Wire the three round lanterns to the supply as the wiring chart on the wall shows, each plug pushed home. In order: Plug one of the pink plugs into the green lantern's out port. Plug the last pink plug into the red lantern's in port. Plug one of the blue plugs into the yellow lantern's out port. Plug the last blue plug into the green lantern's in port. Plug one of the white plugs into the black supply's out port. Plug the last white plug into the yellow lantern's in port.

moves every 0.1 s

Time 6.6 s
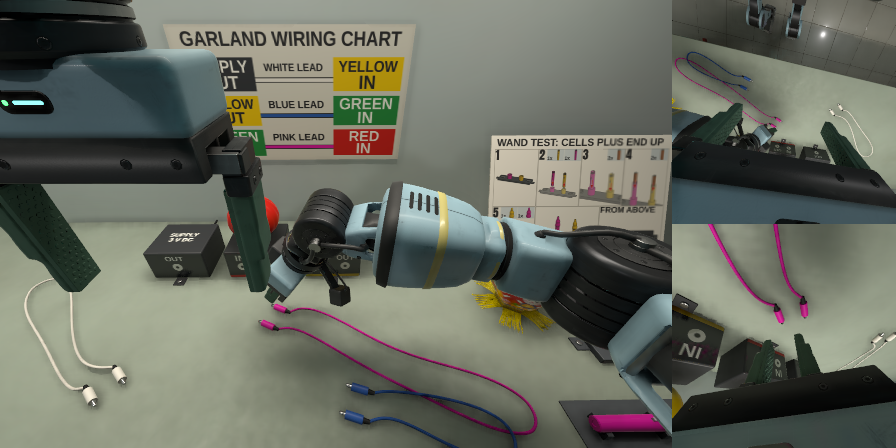C535 R471599334456587522456500410030e568552297 L472535281500600500400500499110e404516282

R500505500500499500500
R501512501500498500500
R501518501500497500500
R501522500500497500500
R500522500
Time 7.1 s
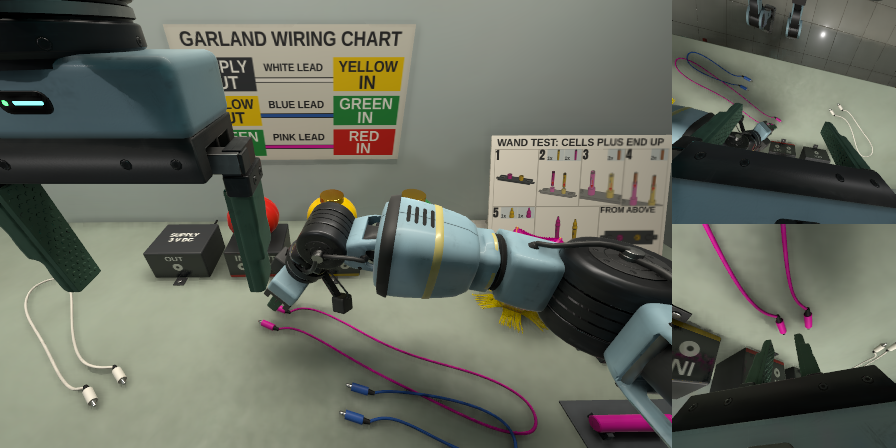C535 R471605334455587521459500409030e569556296 L472535281500600500400500499110e404516282

R500518500
R500513500
R501509500
hold
R500502500
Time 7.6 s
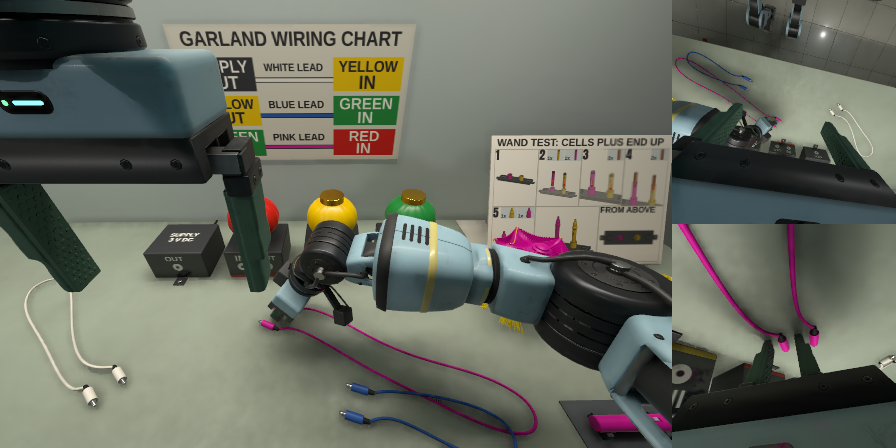C535 R472612334455587520459500409030e569559296 L472535281500600500400500499110e404516282

hold
R500500500500499500470
hold
hold
hold
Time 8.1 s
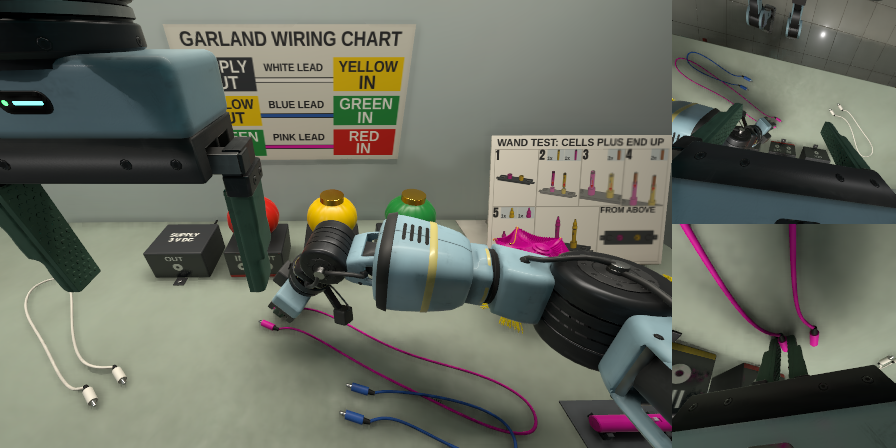C535 R472612335454587520460500408011e569560296 L472535281500600500400500499110e404516282

R501496500
R503489500
R505479500
R506470500e507481502
R506469501e505479502
